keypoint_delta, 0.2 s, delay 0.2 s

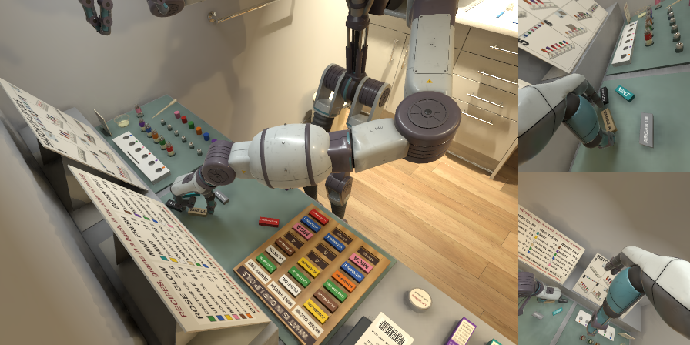R -277 236 711, 0 100 0, -71 0 -70, 119, tips 21 -13 152, 30 130 154, 6 130 155. L -220 740 585, 0 100 0, 98 0 -19, 42, tips 21 -15 153, 21 -101 155, 9 -54 92. Camera 782, -3 71 70, 100 4 0

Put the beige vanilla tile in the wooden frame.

R500500500 L500512499490500503510499499t500492500i500505500m499500500
